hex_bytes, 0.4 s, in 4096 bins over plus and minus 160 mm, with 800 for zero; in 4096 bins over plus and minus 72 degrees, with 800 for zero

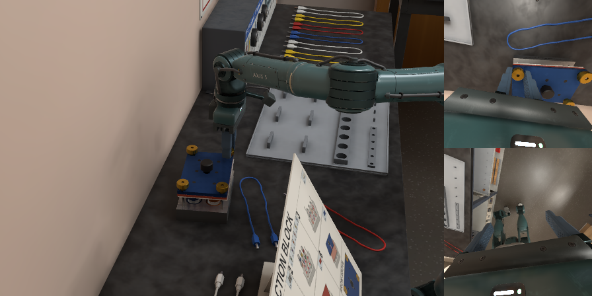R 780 562 1644, 0 100 0, 94 0 35, 110. L 28 790 1283, 0 100 0, -26 0 -96, 25. Base. Camera 889, 1 52 85, 100 -2 0

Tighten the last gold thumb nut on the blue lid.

8008008008008008000007F87FD8027FC7FE2FFAC8800800800
